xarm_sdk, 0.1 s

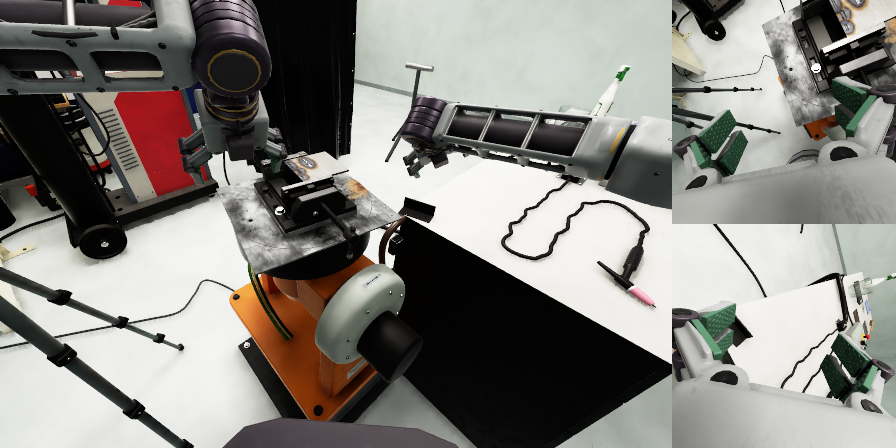R 809 -210 147, 69 -38 -62, -1 -86 51, 112. L 544 206 247, 48 31 -82, 48 -87 -5, 112. Camera 113 6 467, 79 5 -62, 7 -100 0
right.set_servo_cartesian([808.5, -209.7, 147.3, 140.3, -36.5, 25.8])
right.set_gripper_position(849)
left.set_servo_cartesian([543.7, 206.2, 246.6, -176.5, -34.8, 27.0])
left.set_gripper_position(850)

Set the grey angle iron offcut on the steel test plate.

right.set_servo_cartesian([844.9, -208.5, 117.2, 148.6, -51.5, 9.6])
left.set_servo_cartesian([543.8, 207.0, 246.3, -176.5, -34.8, 27.1])
